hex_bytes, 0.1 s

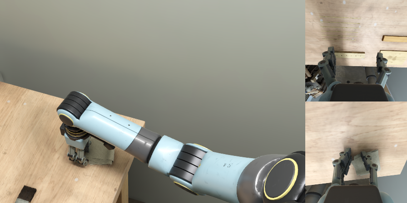R -155 1018 628, -1 100 7, 36 -6 93, 29. L -471 856 -21, 0 100 0, 30 0 95, 104. Camera 1909, 3 78 63, 100 -4 0

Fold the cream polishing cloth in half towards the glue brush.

7FF804805800800800C34800800800800800800000
